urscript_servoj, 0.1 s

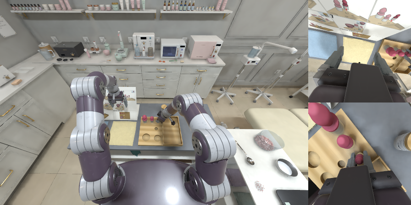R joints -11 30 51 73 64 20 -109, 495 -35 49, 22 35 -91, 87 -50 2, 24. L joints 9 39 5 82 0 53 -9, 530 265 203, 0 0 -100, 0 -100 0, 94. Torso joints 788. Base. Head 0 48. Camera 23 1 802, 67 0 -75, 0 -100 0
servoj([-0.1937, 0.5165, 0.8925, 1.2734, 1.1085, 0.3426, -1.9002]) # right
rq_move(190) # right
servoj([0.1604, 0.6831, 0.0935, 1.4384, 0.0005, 0.9262, -0.1608]) # left
rq_move(0) # left
set_torso([0.788])
set_base([0.000, 0.000, 0.0000])
set_head([0.0015, 0.8390])

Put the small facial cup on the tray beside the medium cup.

servoj([-0.1935, 0.5152, 0.8965, 1.2730, 1.1103, 0.3418, -1.9025]) # right
rq_move(150) # right
